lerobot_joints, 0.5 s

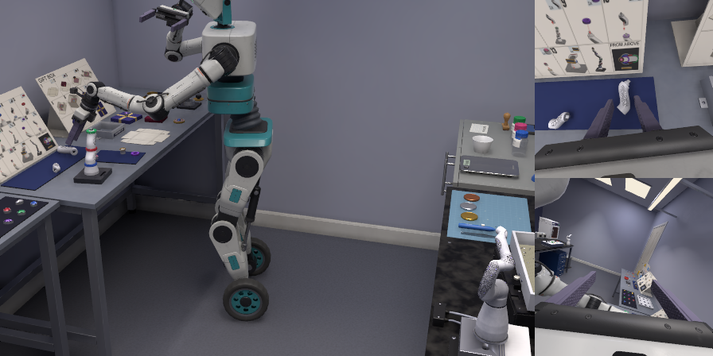R joints 69 21 -33 139 -115 64 21, 322 88 543, 28 96 -7, 94 -26 21, 128. L joints 55 14 -45 62 -148 71 22, 699 150 70, 49 -7 -87, -15 -99 0, 48. Torso joints 384. Base. Camera -188 2826 1041, 2 -92 -39, -100 -3 0
{"right_j1.pos": 68.8, "right_j2.pos": 21.4, "right_j3.pos": -32.8, "right_j4.pos": 138.7, "right_j5.pos": -114.7, "right_j6.pos": 64.1, "right_j7.pos": 20.5, "right_grip.pos": 100, "left_j1.pos": 54.5, "left_j2.pos": 14.5, "left_j3.pos": -45.4, "left_j4.pos": 62.0, "left_j5.pos": -147.5, "left_j6.pos": 70.7, "left_j7.pos": 22.0, "left_grip.pos": 37, "t1.pos": 384.2, "forward.pos": 0.0, "left.pos": 0.0, "turn_left.pos": 0.0}

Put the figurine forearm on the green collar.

{"right_j1.pos": 68.8, "right_j2.pos": 21.4, "right_j3.pos": -32.8, "right_j4.pos": 138.7, "right_j5.pos": -114.7, "right_j6.pos": 64.1, "right_j7.pos": 20.5, "right_grip.pos": 100, "left_j1.pos": 55.9, "left_j2.pos": 11.6, "left_j3.pos": -47.3, "left_j4.pos": 52.9, "left_j5.pos": -146.8, "left_j6.pos": 64.6, "left_j7.pos": 20.2, "left_grip.pos": 33, "t1.pos": 384.3, "forward.pos": 0.0, "left.pos": 0.0, "turn_left.pos": 0.0}
